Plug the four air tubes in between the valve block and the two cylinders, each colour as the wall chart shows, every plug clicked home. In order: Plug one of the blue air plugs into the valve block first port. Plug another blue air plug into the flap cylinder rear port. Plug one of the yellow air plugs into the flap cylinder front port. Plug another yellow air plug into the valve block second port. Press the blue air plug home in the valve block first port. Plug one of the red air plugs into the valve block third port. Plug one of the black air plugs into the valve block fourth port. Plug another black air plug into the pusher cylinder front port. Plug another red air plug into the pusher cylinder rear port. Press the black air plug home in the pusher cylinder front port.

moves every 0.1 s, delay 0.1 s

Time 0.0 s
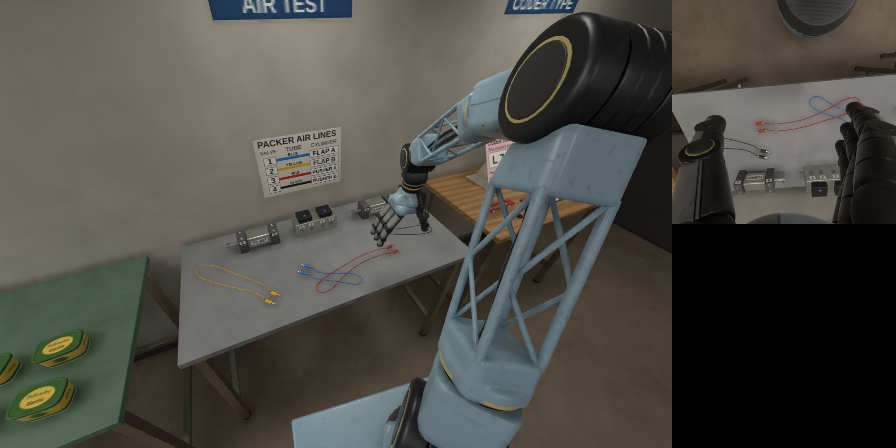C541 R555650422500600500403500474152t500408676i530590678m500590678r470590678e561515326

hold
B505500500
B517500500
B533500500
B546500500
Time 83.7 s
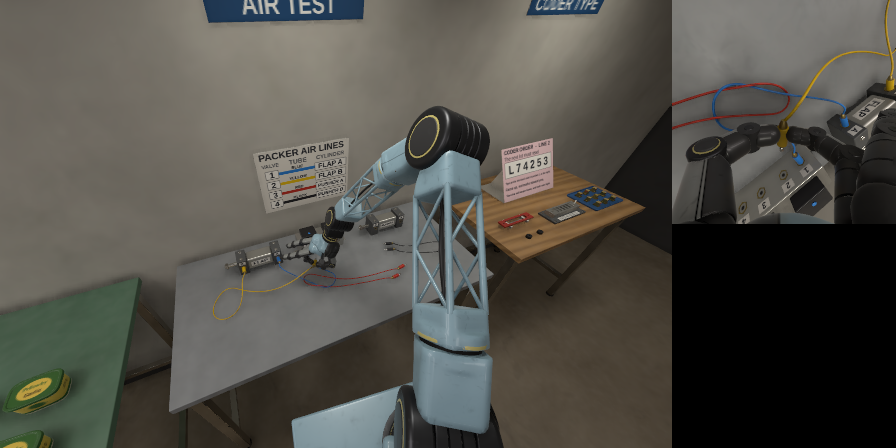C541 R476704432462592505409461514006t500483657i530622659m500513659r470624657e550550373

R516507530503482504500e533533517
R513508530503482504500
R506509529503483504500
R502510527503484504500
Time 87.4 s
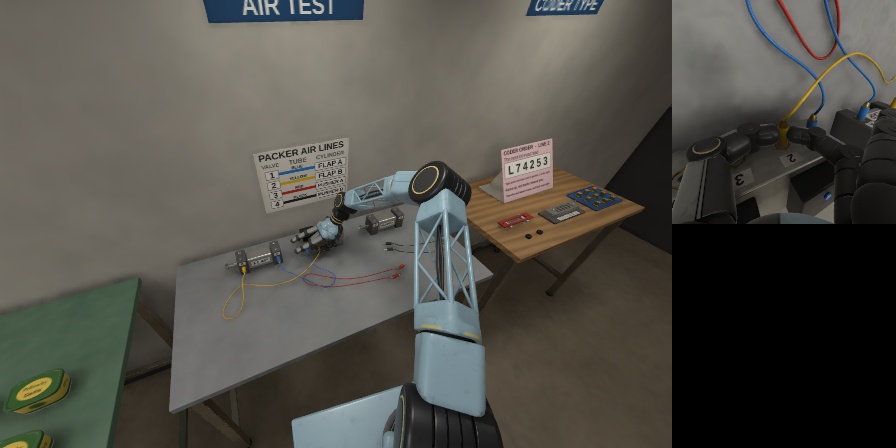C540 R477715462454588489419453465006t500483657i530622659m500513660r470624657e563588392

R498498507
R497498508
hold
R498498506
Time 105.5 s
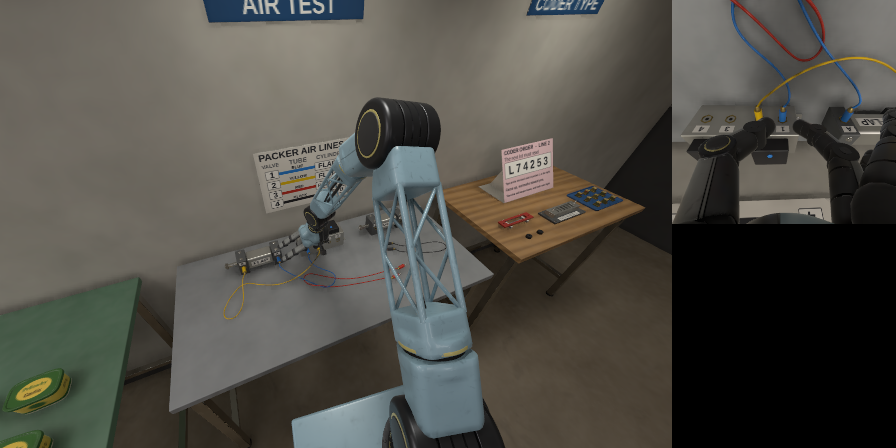C541 R470697449481593533408495461031t500473678i530624657m500526681r470623658e524543366

Rt500450495m500547494
Rm500528494
Rt500483495
Rt500489496m500505498
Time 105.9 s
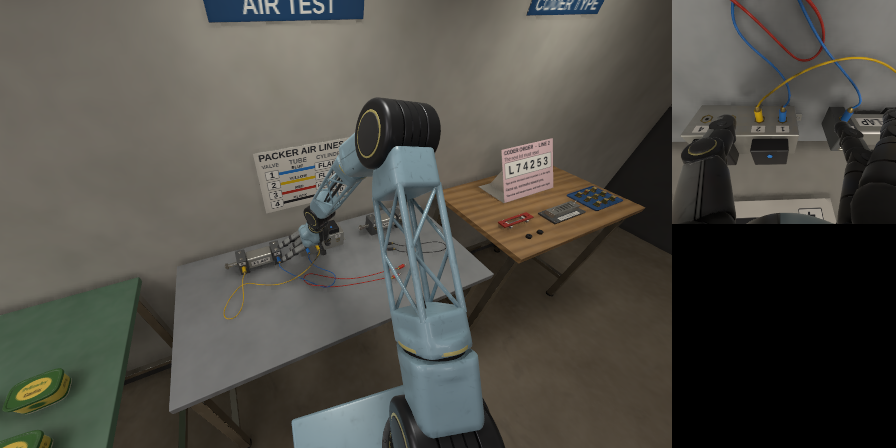C541 R470697449481593533408495461146t500417679i530624657m500586680r470623658e524543366

hold
R505500499500502500500t500501499m500497500r500501499
R512500497499505500500t500506500m500493500
R521499495499508500500t500509500m500491500
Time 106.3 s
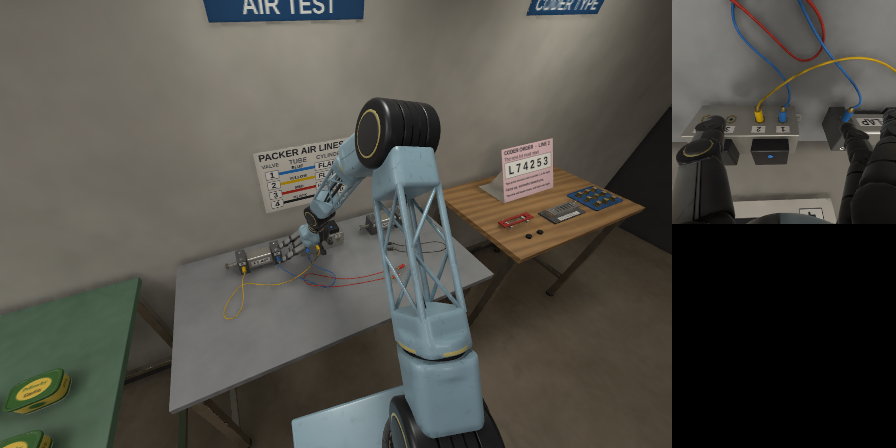C541 R471697448481593533408495462152t500408676i530624657m500589678r470623659e524542365

R530499494499511501500t500510499m500490499r500502498
R535500492498514501500t500510499m500490499
R537500493498515500500t500508500m500490500
R537501494498514500500t500507500m500490500
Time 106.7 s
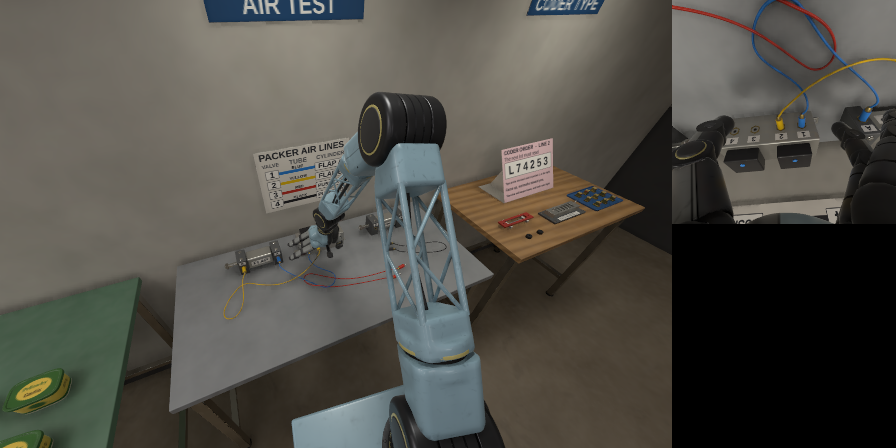C541 R483697446485593534403493477132t500421676i530624657m500576678r470622660e525539362

R536501494498514500500t500506500m500490500
R537502494497515500500t500507500m500489500
R536502496497515500500t500507499m500489500
R537503496498514500500t500508499m500489500
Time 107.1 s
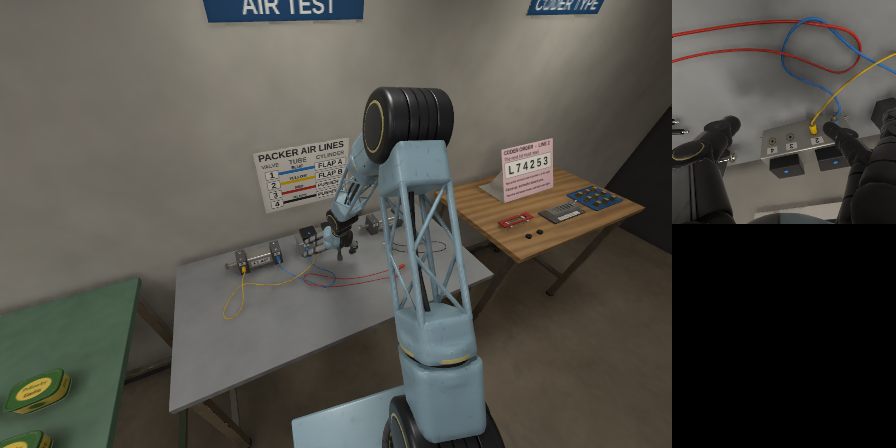C541 R498697443492594533400492499111t500429676i530624657m500563678r470621660e526536360

R537503497498514500500t500508500m500489500
R536502497498515500500t500508500m500489498
R535502498498515501500t500509500m500489493
R537503498498514501500t500510500m500489488
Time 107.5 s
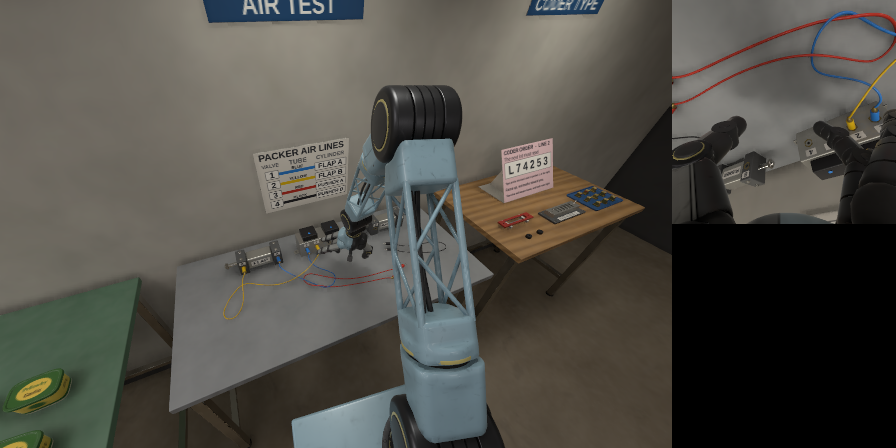C541 R514699442498595531403491521089t500437676i530624657m500549677r470621660e529536359

R538504498498514500500t500510500m500490485
R538505499498514500500t500509499m500490489
R539505500498514500500t500510494m500490495
R542506501497514500500t500510489m500490499
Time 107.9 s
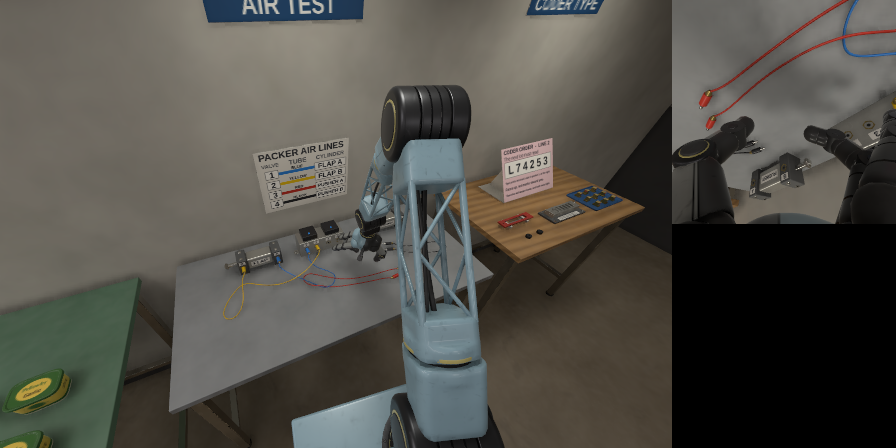C541 R530700441503596528409491541063t500448676i530624657m500534661r470622660e533536360

R543507501498514500500t500511486m500495500
R542508502498514500500t500510488m500495500
R540510502498514501500t500510492m500496500
R538511503498514501500t500508497
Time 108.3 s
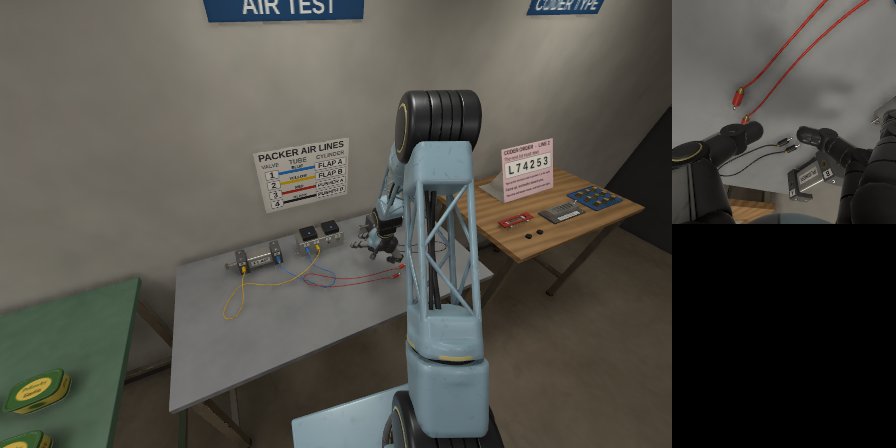C541 R548703442508597524420492559039t500463661i530624657m500525660r470621660e540539363

R535513503498514500500t500506500e505513512
R530514503498514500500t500505501
R524514504498514500500t500506500
R521517503498512500500t500503499i500499501m500496498r500502498
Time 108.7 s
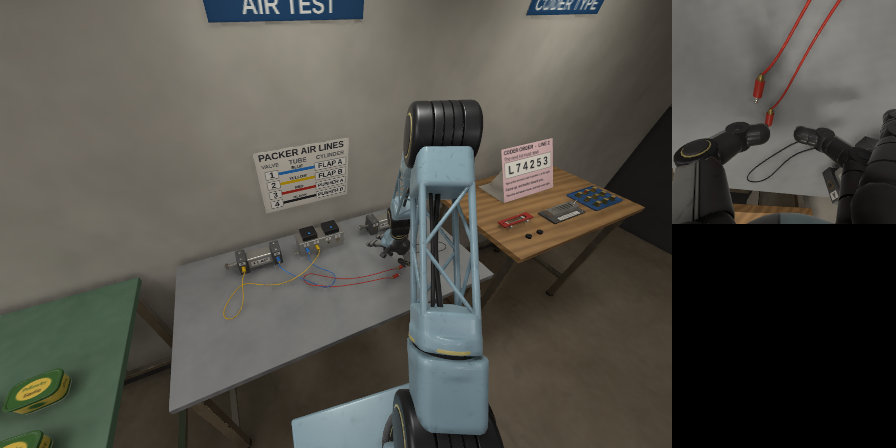C541 R563709443511598519434493575028t500471658i530624657m500522660r470622660e544544368

R513519503499509500500t500501500i500501500m500499500r500503497
R508520501499507500500m500499500
R505517501500505500500t500502500m500502501r500505496
R503511500500503500500
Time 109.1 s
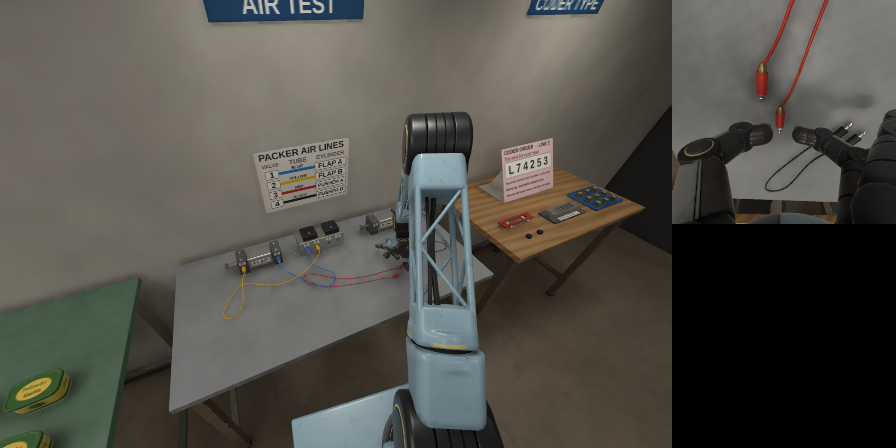C541 R570717444513598514446495584023t500474658i530625656m500520660r470621661e545551374

R501505500r500503497
hold
hold
R500503500500499500500
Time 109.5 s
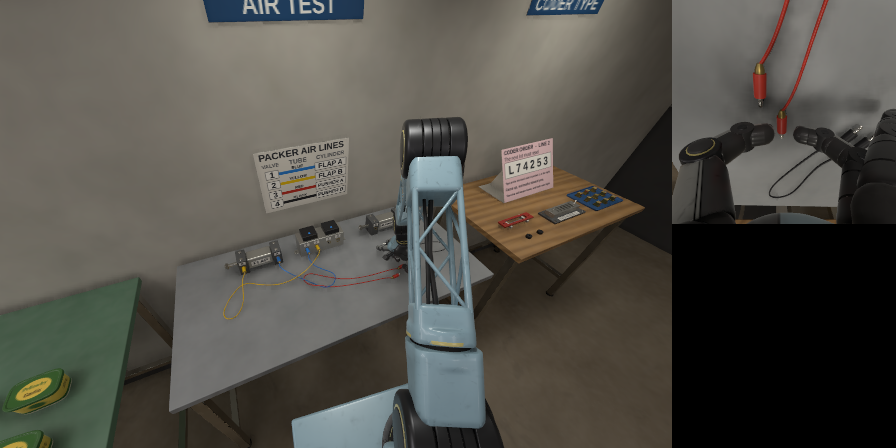C541 R571720444514598514449495586023t500476658i530624658m500522660r470624657e545553376

R501507501500498500500
R501509501500497500500
R500509501
R499508500
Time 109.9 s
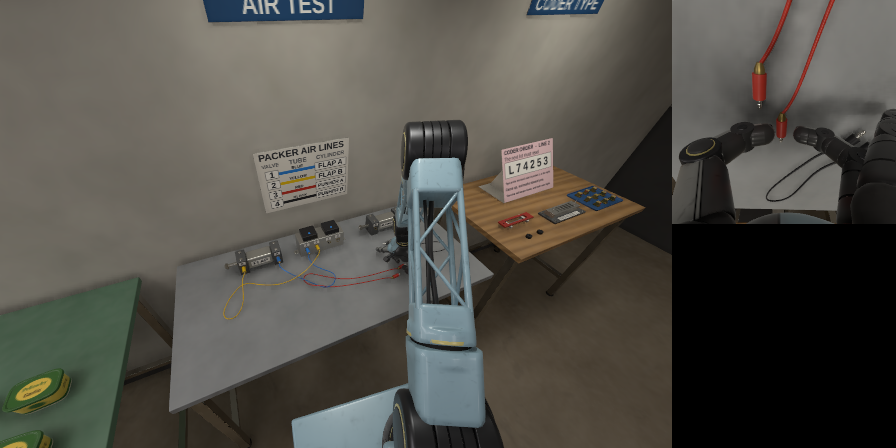C541 R571723444513598514446495584023t500476658i530624658m500522660r470625657e546555377

R499508499
hold
hold
R500500500
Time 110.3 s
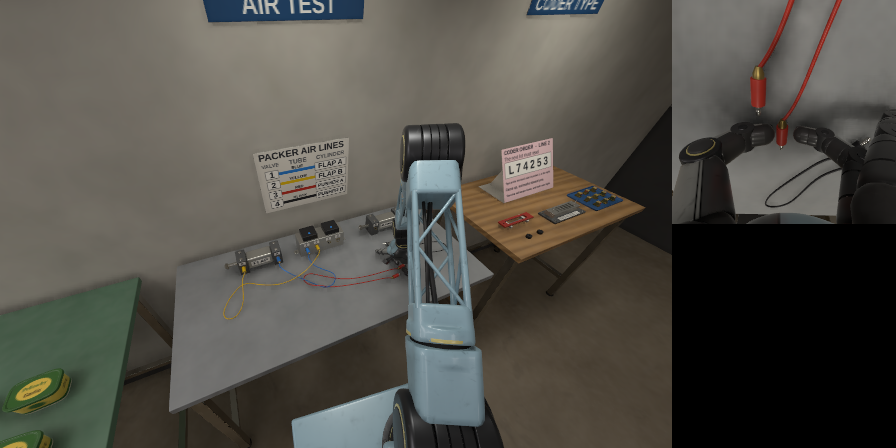C541 R571725444513598514446495584023t500476658i530624658m500522660r470625657e546557378

hold
Rt500501500m500498500
Rt500504500m500495500
Rm500495500
Rt500504500m500495500
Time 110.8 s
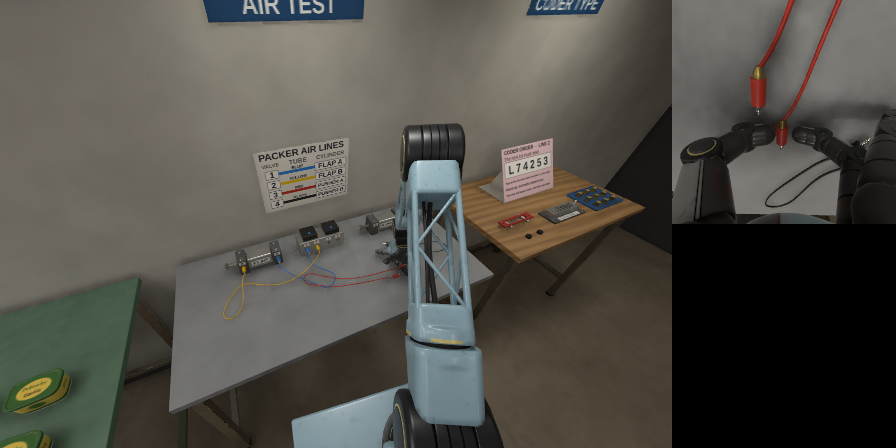C541 R571725444513598514446495584018t500478658i530624658m500519660r470625657e546557378

Rt500504500m500495500
Rm500495500
Rt500499500m500499500
Rt500500499i500499500m500497498r500498502
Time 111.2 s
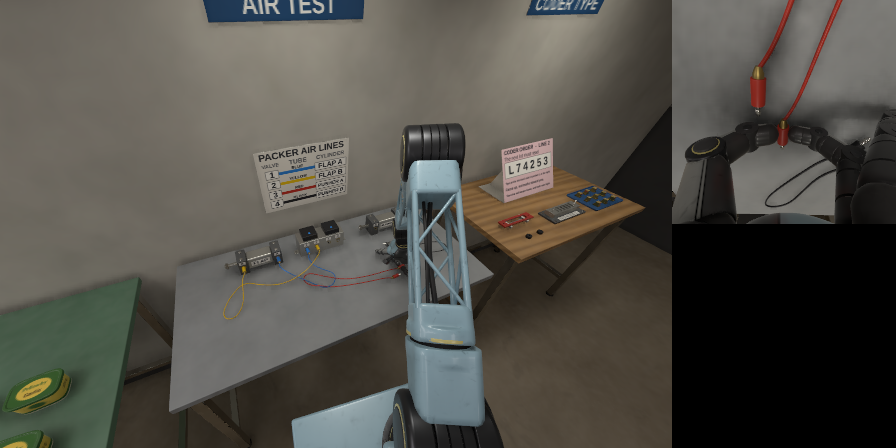C541 R571725444513598514446495584010t500481658i530624658m500515661r470625657e546557378

Ri500496504m500496497r500493506
Rt500503499i500494505m500495498r500493506
Ri500496503r500492506
Ri500496503m500497499r500492506
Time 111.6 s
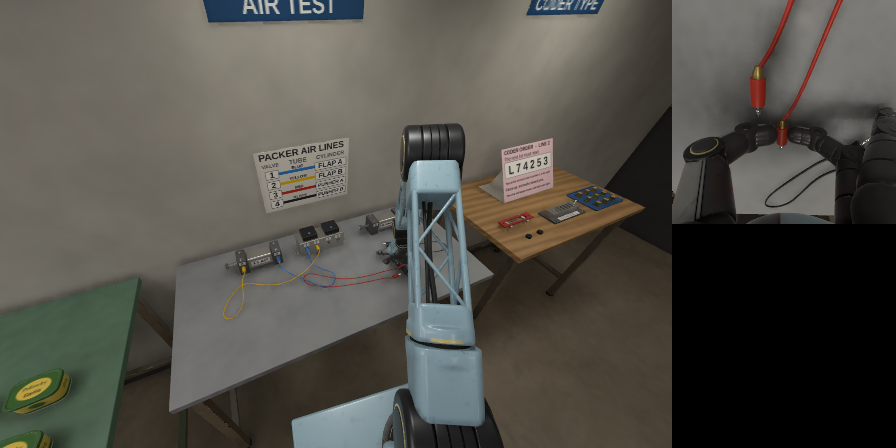C541 R571725444513598514446495584010t500481658i530618663m500513660r470619662e546557378

Ri500495504r500492506
Ri500494504m500496498r500492506
R501498500i500496503
R501496500
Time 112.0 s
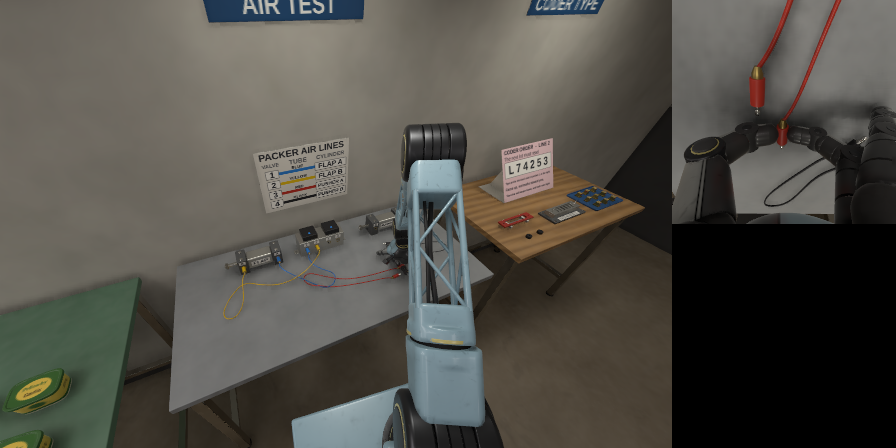C541 R571725444513598515446494584009t500481658i530614666m500514660r470615665e546557378

R501495500i500496503
R500494500
R500495500i500499501r500497502
hold
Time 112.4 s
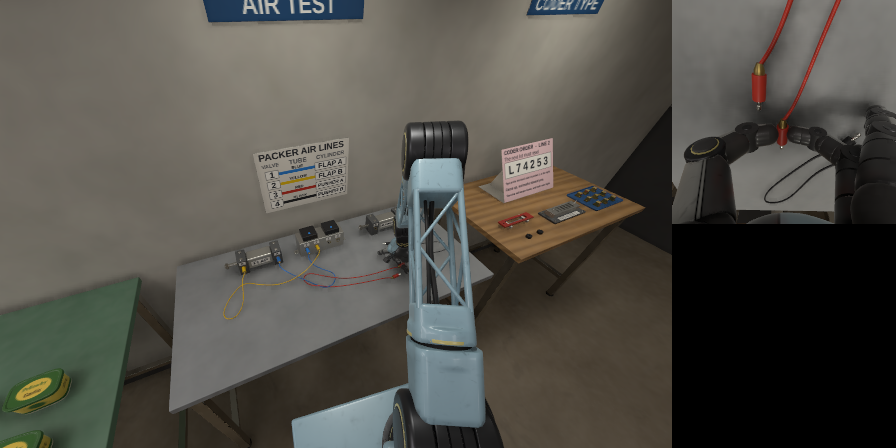C541 R571722444513598515446495584009t500481658i530610669m500514660r470610669e546555377

Ri500502499r500498501
Ri500502498
Rt500504498i500503498m500494497
R500497500t500508496m500488493r500499500
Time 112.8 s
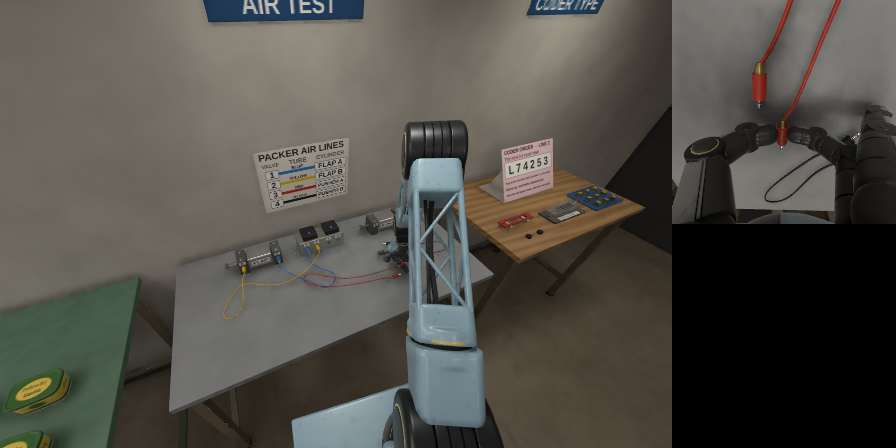C541 R571722444513598514446495584009t500481658i530610669m500514660r470608670e546555377

R500494500t500513493i500503498m500480488r500497501
R500493500t500514492i500499500m500478486r500494503
R500493500t500514492i500497502m500478486r500492504
R500495500i500497502r500493504
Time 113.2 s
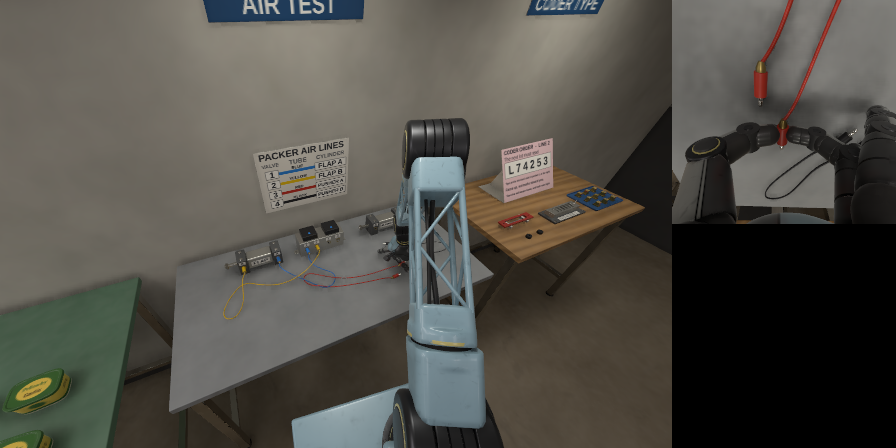C541 R571720444513598514446495584007t500483657i530611668m500512660r470603672e546554376

R500496500i500494504r500494503
Ri500495503r500496502
hold
Ri500498501r500498501
Ri500497502
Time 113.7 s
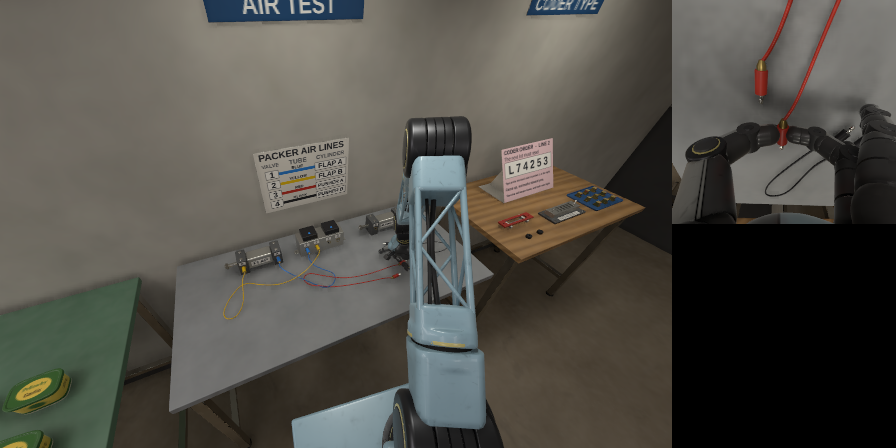C541 R571719444513598514446495584007t500483657i530604672m500512660r470595676e546553375

Ri500508495r500508496
Ri500512492r500514492
Rr500514492
Ri500508494r500513492
Ri500507494r500513491
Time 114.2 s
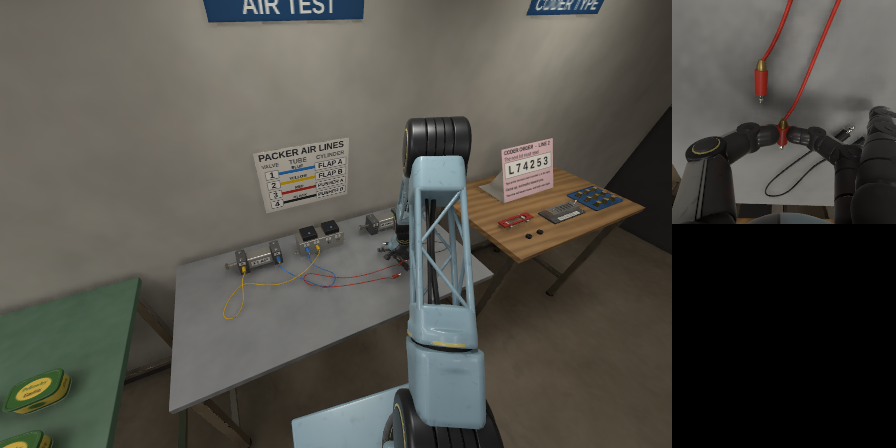C541 R571719444513598514446495584007t500483657i530615665m500512660r470609668e546553375

Ri500506495r500512491
Ri500505496r500510492
Rr500507494
hold
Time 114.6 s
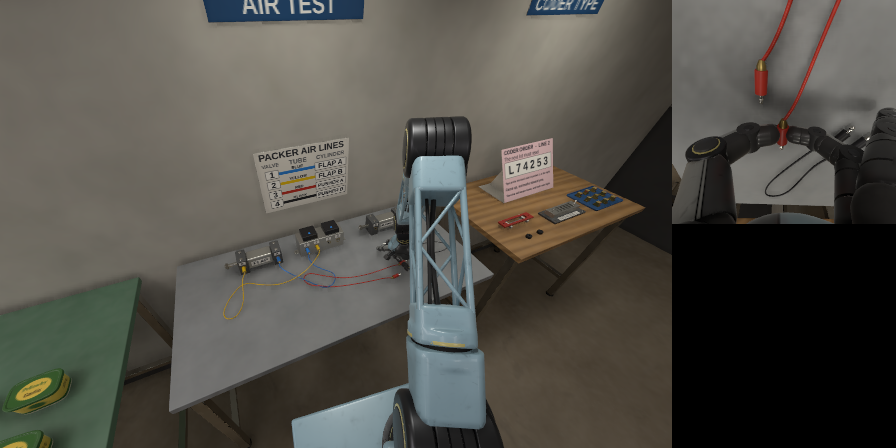C541 R571719444513598514446495584007t500483657i530621660m500512660r470623658e546553375

hold
R499497502501496501500
R497494504501492503500
R495491505501488506500
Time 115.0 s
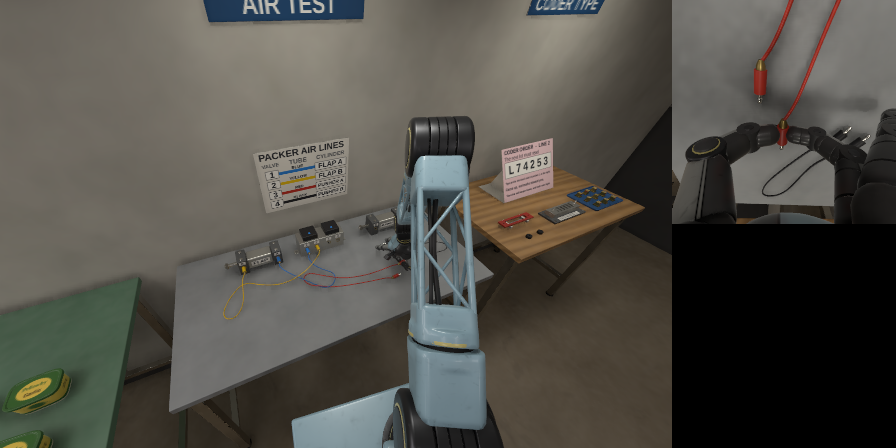C541 R570718445512598516443494582007t500483657i530623658m500512660r470626656e547552375

R491489506501485507500
R489488507502484508500
R487488507502483508500
R486490507502483509500
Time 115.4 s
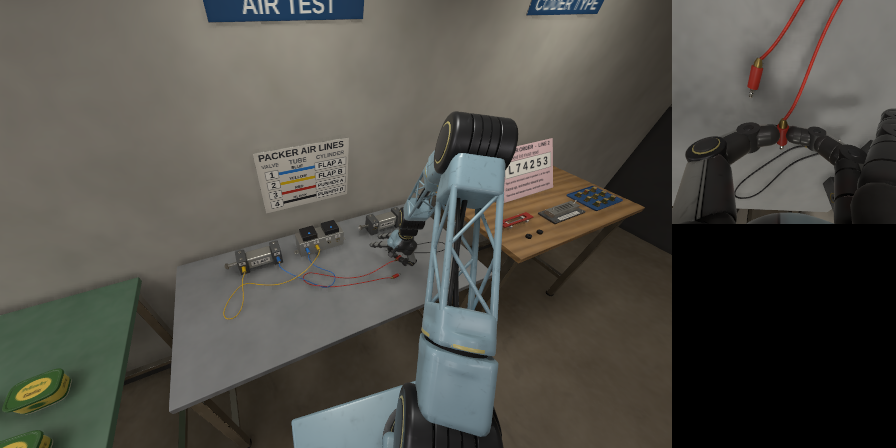C541 R566714448499598518427487567006t500483657i530623658m500512660r470626656e562550371

R485492507502483509500
R483494507502483509500
R480494507502483509500
R477495506502484509500
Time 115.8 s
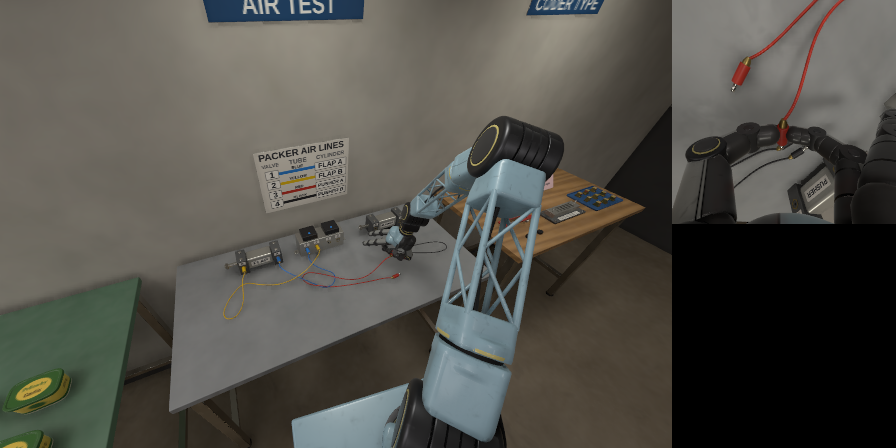C541 R559710451483597519415476547006t500483657i530623658m500512660r470626656e580552367

R475495504502484509500
R472496503502483509500
R471496504502483508500
R469497504502483508500
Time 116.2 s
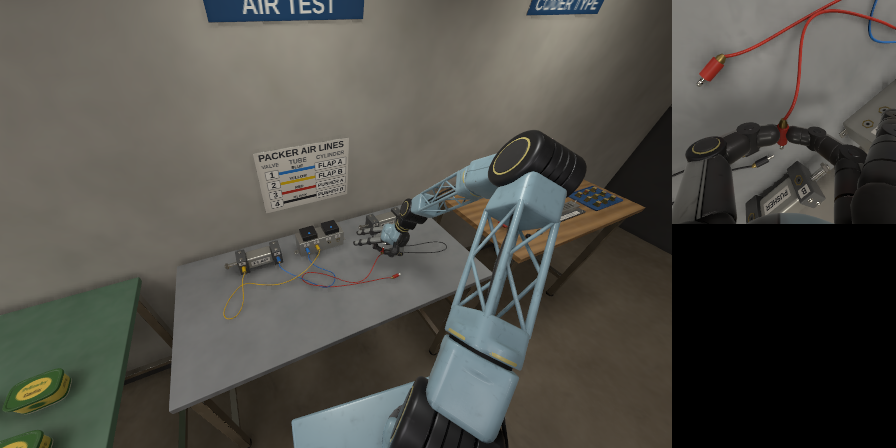C541 R547708452468594515409465524006t500483657i530623658m500512660r470626656e593559365

R468498504502483509500
R468498504501483509500
R469499504501484508500
R467500504501486507500
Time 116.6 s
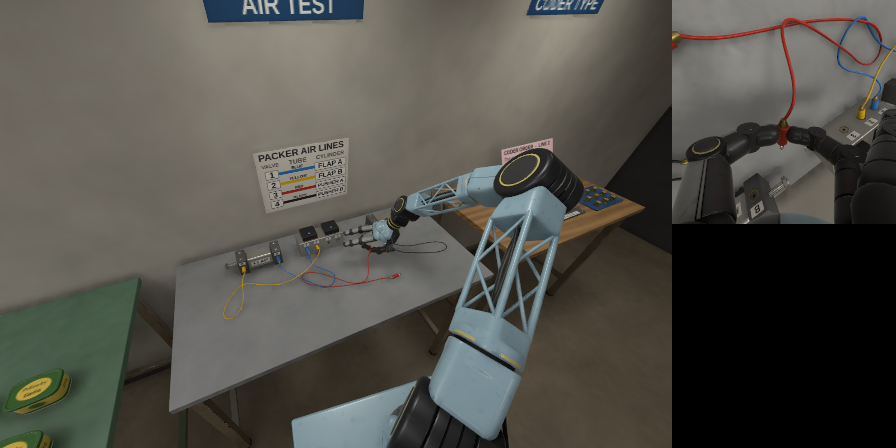C541 R533707454455589507411455500006t500483657i530623658m500512660r470626656e600569368

R466501504501489506500
R464503503501491505500
R463506502501492505500
R462507502502492505500
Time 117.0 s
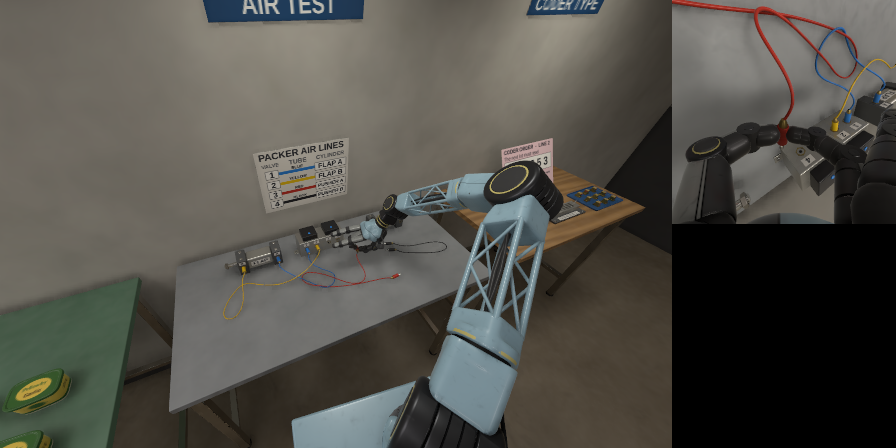C541 R518708455447585501416448485006t500483657i530623658m500512660r470626656e600579373

R462509502501492504500
R463509504501492504500
R465508508501492504500
R472508510501494503500
